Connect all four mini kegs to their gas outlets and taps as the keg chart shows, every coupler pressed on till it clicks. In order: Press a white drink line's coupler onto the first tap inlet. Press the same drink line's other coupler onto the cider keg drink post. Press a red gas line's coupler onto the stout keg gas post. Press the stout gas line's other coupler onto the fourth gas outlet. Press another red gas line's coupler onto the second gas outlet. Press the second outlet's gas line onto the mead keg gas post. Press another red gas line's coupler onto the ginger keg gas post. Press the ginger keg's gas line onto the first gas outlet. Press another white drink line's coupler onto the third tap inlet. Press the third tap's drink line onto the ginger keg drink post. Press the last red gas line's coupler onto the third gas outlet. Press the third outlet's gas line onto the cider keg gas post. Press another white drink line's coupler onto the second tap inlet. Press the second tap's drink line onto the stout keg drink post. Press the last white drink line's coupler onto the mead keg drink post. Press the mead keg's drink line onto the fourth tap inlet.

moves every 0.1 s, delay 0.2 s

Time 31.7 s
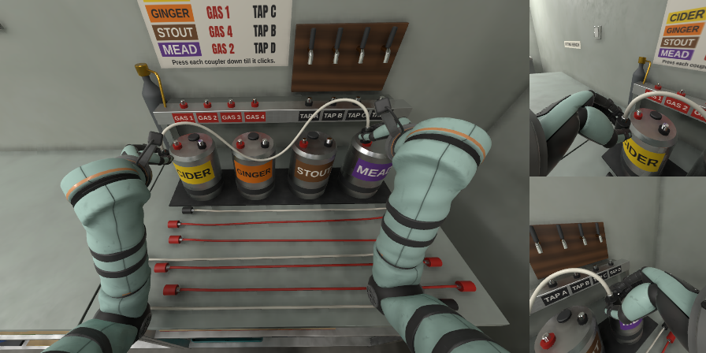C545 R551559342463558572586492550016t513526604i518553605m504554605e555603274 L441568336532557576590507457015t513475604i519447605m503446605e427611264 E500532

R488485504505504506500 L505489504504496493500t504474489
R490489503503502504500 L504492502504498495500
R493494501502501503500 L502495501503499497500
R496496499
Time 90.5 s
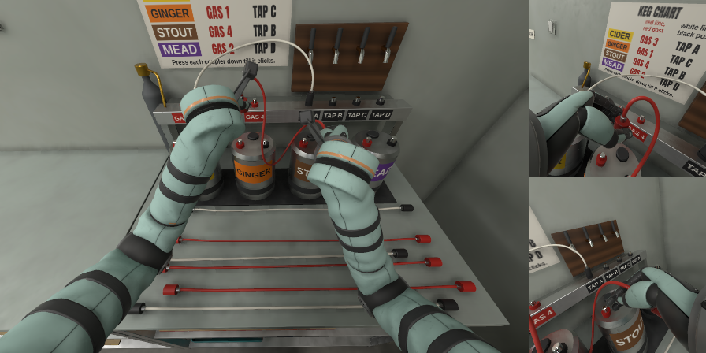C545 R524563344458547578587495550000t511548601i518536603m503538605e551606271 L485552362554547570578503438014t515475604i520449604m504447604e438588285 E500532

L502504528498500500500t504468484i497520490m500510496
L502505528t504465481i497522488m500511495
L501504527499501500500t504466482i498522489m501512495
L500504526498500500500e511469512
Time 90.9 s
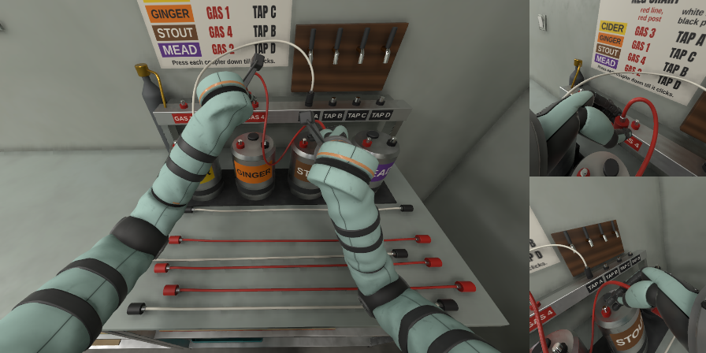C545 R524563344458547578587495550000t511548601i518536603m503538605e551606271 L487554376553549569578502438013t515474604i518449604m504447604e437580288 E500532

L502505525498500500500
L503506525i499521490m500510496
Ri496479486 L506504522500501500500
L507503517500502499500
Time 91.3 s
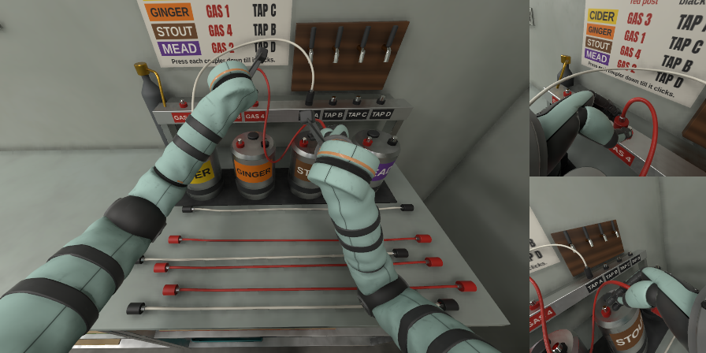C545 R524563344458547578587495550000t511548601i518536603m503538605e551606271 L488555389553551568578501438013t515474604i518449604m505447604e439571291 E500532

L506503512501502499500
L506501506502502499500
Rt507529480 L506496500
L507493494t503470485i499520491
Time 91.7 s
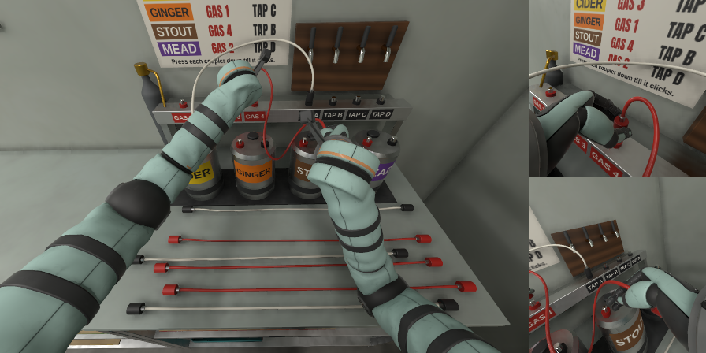C545 R524563344458547578587495550000t511548601i518536603m503538605e551606271 L490559398553552567578501437013t515474604i518449604m505446604e442565293 E500532

Lt502476490i499516493m499508497
Lt502477490i500514494m499507497
Li502513495
Rt507529479 Li500515494m500508497
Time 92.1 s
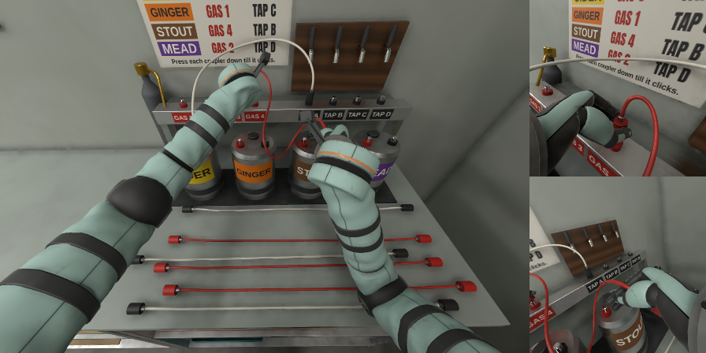C545 R524563344458547578587495550000t511548602i518537603m503538605e551606271 L489560399552553567579501438014t515474604i517448604m504447604e443564293 E500532

L510487489
hold
hold
Lt501478491i499516493
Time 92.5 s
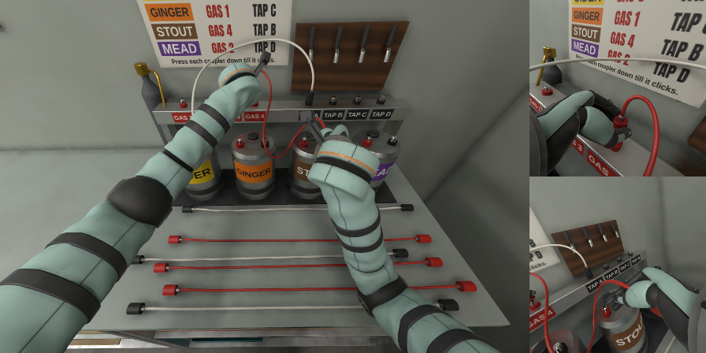C545 R524563344458547578587495550000t511548601i518537603m503538605e551606271 L489560399552553567579501438014t515473603i518448605m504446605e443564293 E500532

hold
hold
hold
hold
hold
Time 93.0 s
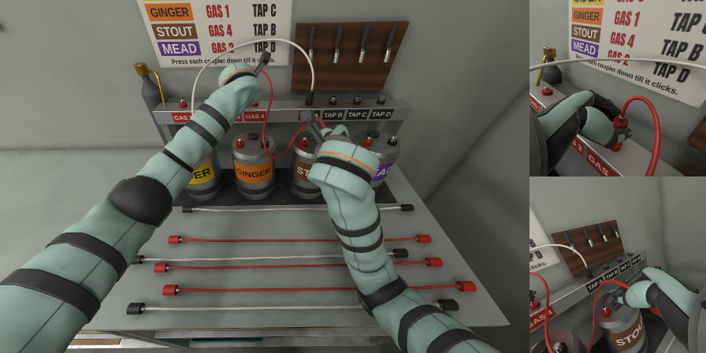C545 R524563344458547578587495550000t511549601i518537603m503538605e551606271 L489560399552553567579501438014t514474603i518448604m504446605e443564293 E500532

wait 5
L509488488504504498500
hold
L509488489503503499500
hold
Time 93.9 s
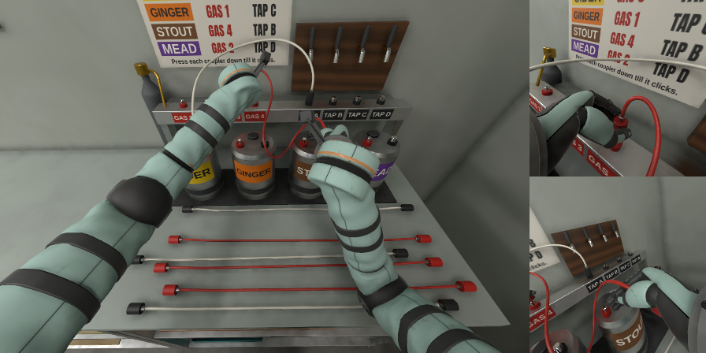C545 R524563344458547578587495550000t511549601i518537603m503538605e551606271 L489560399553552567578501438014t514474604i518448604m504446605e442565293 E500532

L510488489503503500500
hold
L509489489503504500500
L509490489
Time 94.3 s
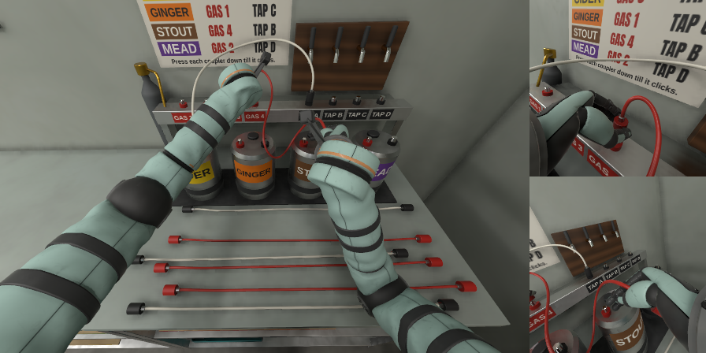C545 R524563344458547578587495550000t511549601i518537603m503538605e551606271 L489560399552553567578502438014t514474603i518448604m504446605e443564293 E500532

hold
L510490489503503500500
L510490489
L509490489
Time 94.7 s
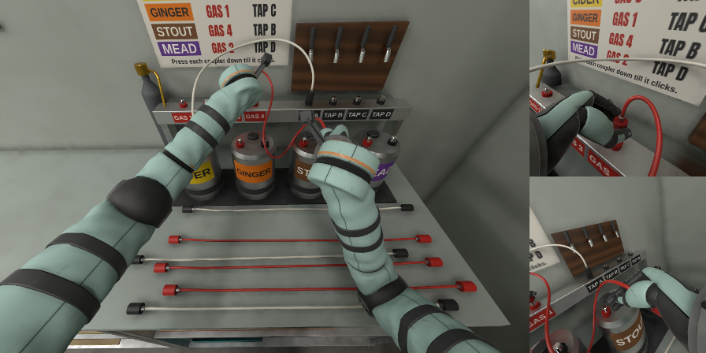C545 R524563344458547578587495550000t511549601i518537603m503538605e551606271 L489561399551554567578503438014t514474603i518448604m504446605e443564293 E500532

L509491489503504499500
L509491489
L509492490t501477491i498516494m500511496
L509493490t501482491i499508497
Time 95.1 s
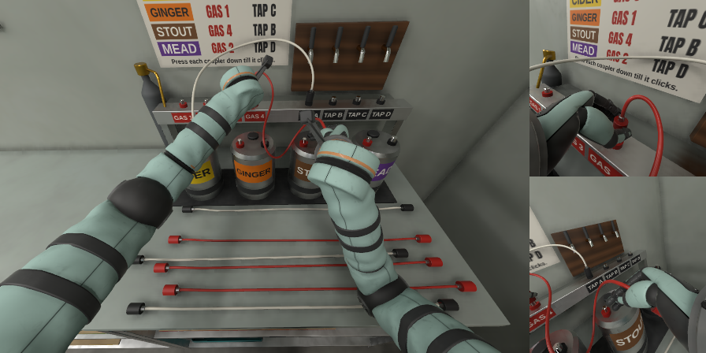C545 R524563344458547578587495550000t511549601i518536603m503538605e551606271 L489562399551555567578504437003t515467602i518456602m504447604e443565293 E500532

L509494489t501479489i500512495m500512496
L510495489t502476485i501515492m500514494
L510497489i501517492
L510499489t501477486i502518491m500515494
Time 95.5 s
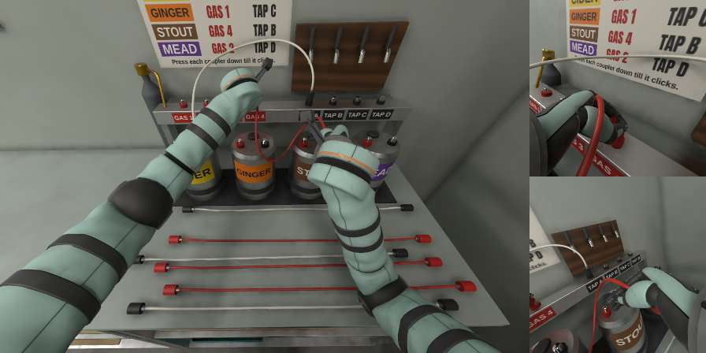C545 R524563344458547578587495550000t511549601i518536603m503538605e551606271 L489563399551554567578505437000t516461600i515456602m504448605e443565293 E500532

L509500490
R500500498500500500500 L509489490503503498500
Li500520489m499517492
Lt500479487m499517493
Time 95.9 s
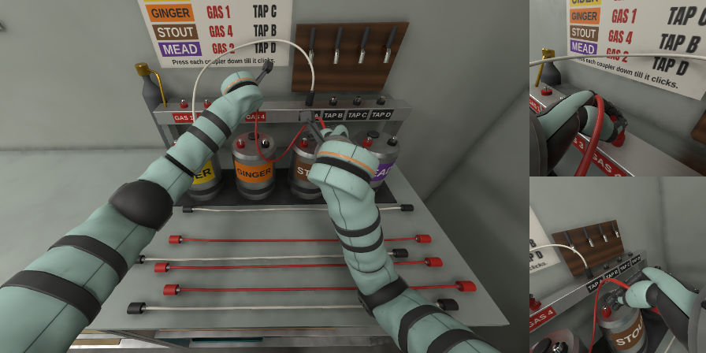C545 R525563344458547578587495550000t511549601i518536603m503538605e551606271 L489563399551554567577505437000t518459599i517455603m505447606e443566293 E500532

Li500521489
Lt501479486
Lt501478486i499522488
Lm503516492
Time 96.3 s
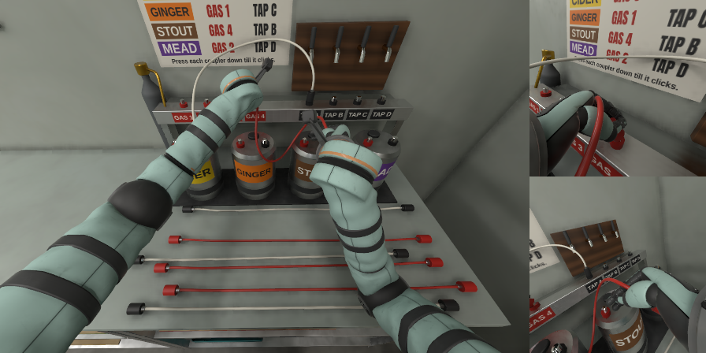C545 R525563344458547578587495550000t511549601i518536603m503538605e551606270 L489562399551553567577506437000t516458599i517454604m502450606e443566292 E500532

hold
hold
hold
hold
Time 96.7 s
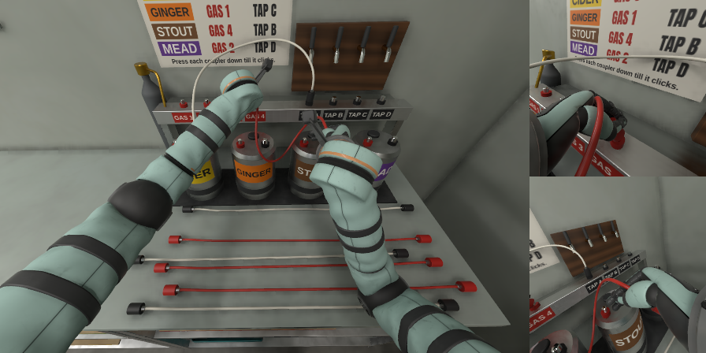C545 R525563344458547578587495550000t511549601i518536603m503538605e551606271 L489562399551553567578506437000t516457599i518455604m509452605e442566293 E500532

hold
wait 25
L509492489501503498500
hold
hold
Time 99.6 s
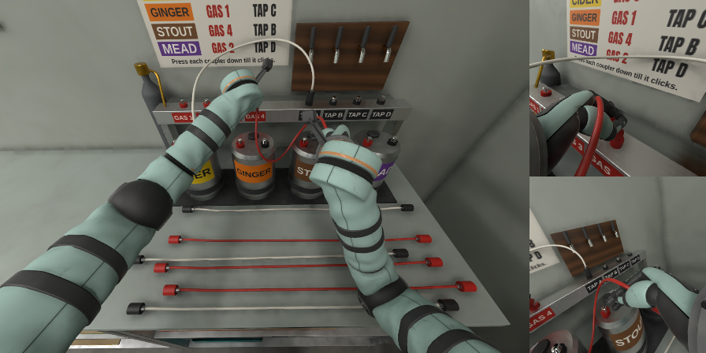C545 R525563344458547578587495550000t511549601i518536603m503538605e551606271 L489562399551554567578505437000t516457599i518455604m508452605e443566293 E500532

hold
hold
hold
hold
hold
hold
hold
hold
hold
hold
hold
hold
hold
hold
hold
hold
hold
hold
hold
hold
Ri496479486
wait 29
R499500498 L509488488
R500500498 L509483487
R501499497 L508477486
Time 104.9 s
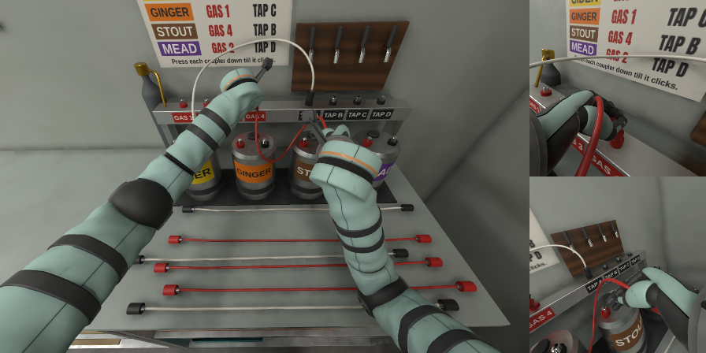C545 R525563344458547578587495550000t511549601i518536603m503538605e551606270 L490562399551554567578504437000t515457599i518455604m508452605e443565293 E500532

R502498495 L507473484503502499500t504478485i498521488
R502498494499500500500e521499500 L506472481503502499500
R503499494 L505474479502503499500t504482489i498515492m497509496
R503499495 L503479477502502499500t502505505i500497503m496501502
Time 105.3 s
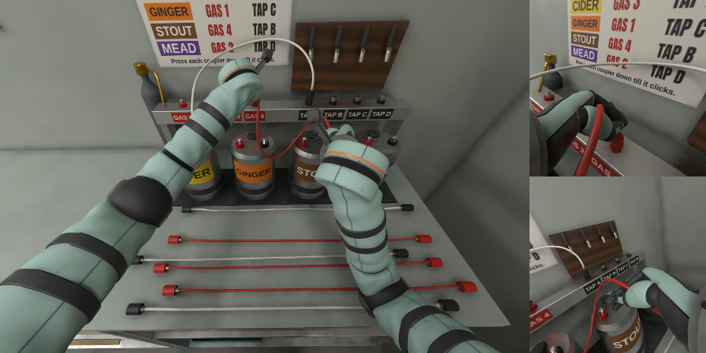C545 R527562343458547577587496550000t511549601i518536603m503538605e552606270 L489557397550555567578505438000t511458600i517461602m507456603e442564293 E500532

R503499497e522499501 L501484476501502499500
R504499497 L499488475t502503504i500499502m498503501
R504499496499500500500 L498490474500501499500t503499501i500504499m500505500
R503498496 L497491473500500499500i500505498m500506499
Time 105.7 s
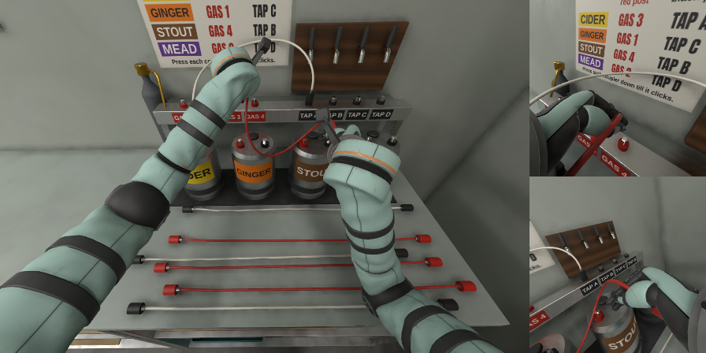C545 R530562342458548577587496550000t511549601i518536603m503538605e553606271 L487551389551555567578504437000t510461604i518456606m503457606e440568292 E500532

R503498496 L496492471t504485494i498512495m501507497
R503498495e523499499 L494495472t506471485i497520490m501511493e504502499
R503498495 L492497474t509462475i497527484m502514490
R503498496499500500500e523498500 L491498474m501514491
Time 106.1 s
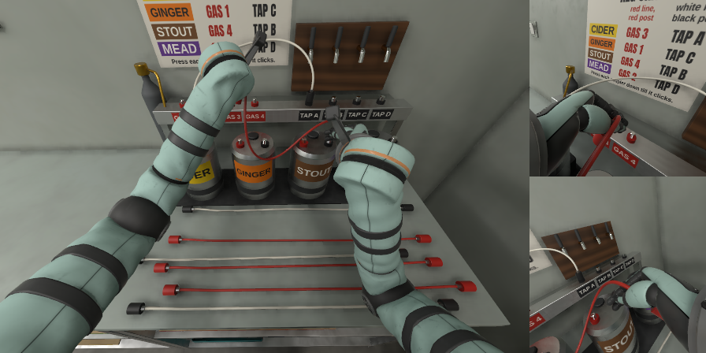C545 R533561341458548577587497550000t511549601i518536603m503538605e554606271 L485548378551554567578504437000t509460604i516459605m504459606e439574291 E500532

R503498496 L492499474500500500500t509463476
R503498496 L492500476500499500500i497522486
R503499496499500499500 L492500477499498499500i497521486
R503499496 L492501477499498498500e503500500
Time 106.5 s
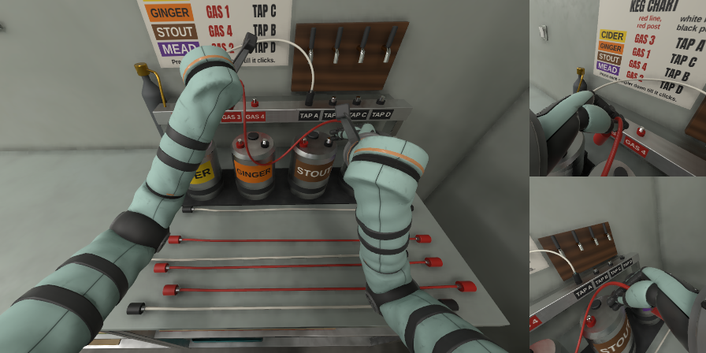C545 R535560340457548576587498550000t511549601i518536603m503538605e555606271 L481547368550554568578505438000t510458604i517463603m503460605e438581288 E500532

R502498495499500500500 L492503477500498498500e497499501
R503498495 L491504477500497498500i497520487
R503499496 L491504477499497499500
R504499496 L491503478499498499500e506504497
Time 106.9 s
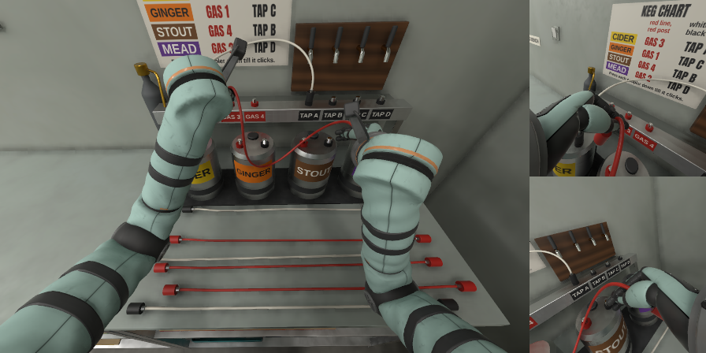C545 R538559338457549576587498550000t511549601i518536603m503538605e555606271 L477547359549552570581503441000t510458604i517464603m503460605e438586286 E500532

R504498496499500500500 L491503478499498498500
R503498496 L489505478500497498500
R503498495 L488507479500497498500
R503498495 L487508479499497498500e501507495
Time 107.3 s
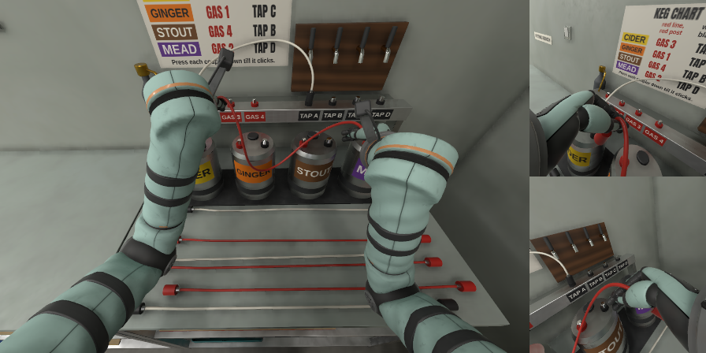C545 R541559338457550575587499550000t511549601i518536603m503538605e555606271 L473549350547551572583501444000t510458604i517464603m503460605e440592282 E500532

R503498495 L487508479499498499500
R502498496499500499500 L488508482500498499500
R501498497 L490507485500498499500
R500499497499500500500 L492505489499498499500
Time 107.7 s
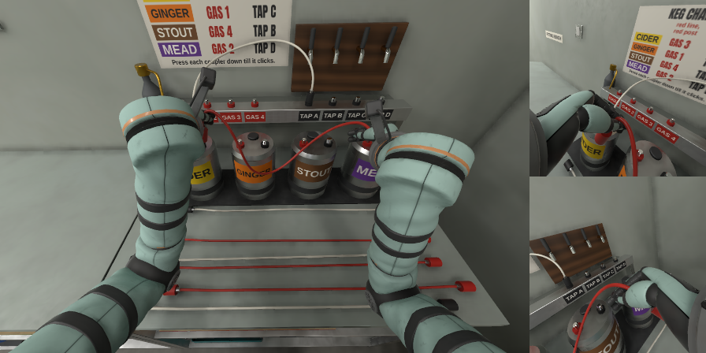C545 R544558336457550575587499550000t511549601i518536603m503538605e555606271 L467553342546550574585499448000t510458604i517464603m503460605e441598277 E500532

R500500497 L495504492
R499500497 L497502495
hold
hold
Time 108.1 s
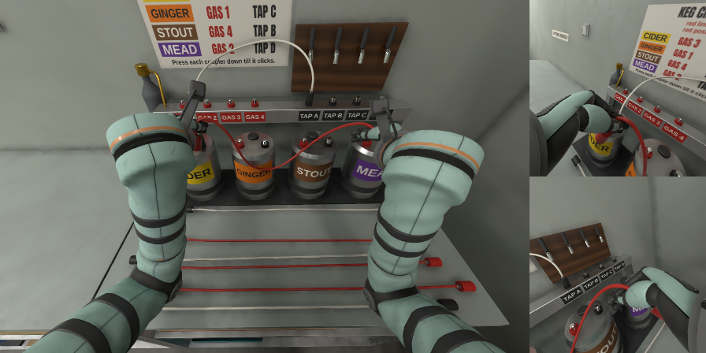C545 R545558336457551575587499550000t511549601i518536603m503538605e555606271 L465554339545550574586498449000t510458604i517464603m503460605e442601275 E500532

hold
hold
R498504497500499499500 L498504497500501500500
R500509497499498498500 L495509495499502501500
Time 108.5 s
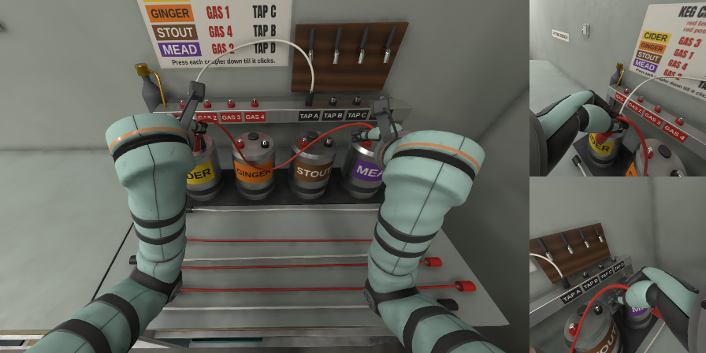C545 R545558336457551575587499550000t511549601i518536603m503538605e555606271 L465554339544550574586498449000t510458604i517464603m503460605e442601275 E500532

R502515497498497496500e537508487 L493516495498503503500
R505522497497497495500 L492522495497503504500
R507526497497496495500 L491526495497504505500e473506494
R508527496496495495500 L490527494497505505500
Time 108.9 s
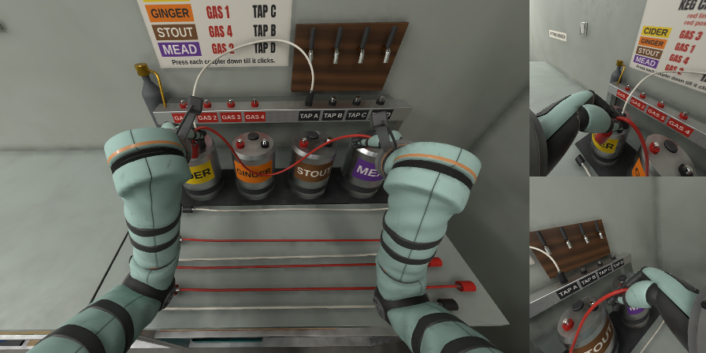C545 R547565335457555572585497553000t511549601i518536603m503538605e562609266 L462561338545554571585500447000t510458604i517464603m503460605e436605271 E500532

R508526495496495494500 L489526492497505505500
R509525495497496494500e542503475 L489525492496504505500e477503493
R509524496497496494500 L490525493496504505500
R509523497496495494500 L490524494496505505500
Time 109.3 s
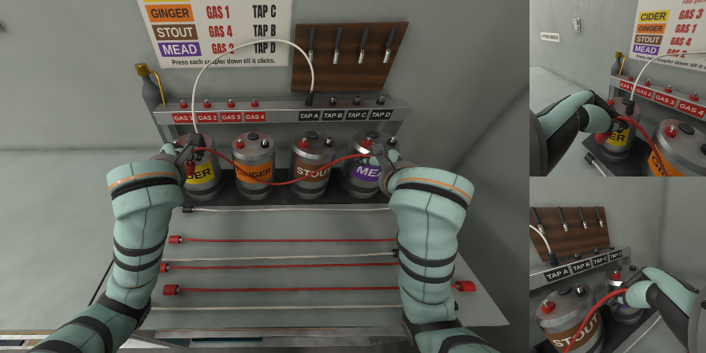C545 R552578334457562566581492559000t511549601i518536603m503538605e575614256 L458573335544561566581505441000t510458604i517464603m503460605e423610265 E500532

R507521497496495494500 L490523495496505505500
R506519497496496494500 L491522495497504505500e482496498
R505518496496496494500 L491520496497504505500
R505516496497495494500e525493486 L491518497496504505500
